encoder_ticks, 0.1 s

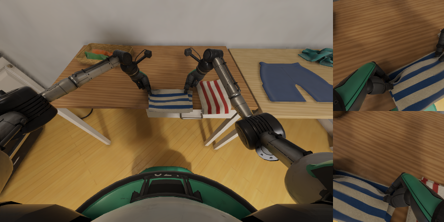R joints 46 13 -23 70 41 -92 32, 554 -108 848, -49 38 -78, 85 0 -53, 0, tips 14 37 126, 17 51 126, 7 45 63, -10 43 56, -22 42 51. L joints 67 34 -70 76 76 -71 49, 537 91 851, -49 -38 -79, -85 0 53, 0, tips 14 -41 126, 16 -54 126, 6 -45 63, -10 -43 56, -22 -42 51. Torso joints 275. Base. Head 0 52. Camera 113 0 1316, 54 0 -84, 0 -100 0
2574,2201,1781,2844,2510,998,2409,0,14,37,126,17,51,126,7,45,63,-10,43,56,-22,42,51,2807,2433,1253,2913,2917,1241,2610,0,14,-41,126,16,-54,126,6,-45,63,-10,-43,56,-22,-42,51,275,0,0,2048,2047,2639

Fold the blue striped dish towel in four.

2575,2201,1781,2843,2510,999,2409,0,17,56,119,20,36,119,7,45,63,-10,43,57,-21,41,51,2809,2431,1253,2908,2917,1240,2607,0,17,-59,119,20,-35,119,6,-44,64,-10,-43,56,-21,-42,51,275,0,0,2048,2048,2638
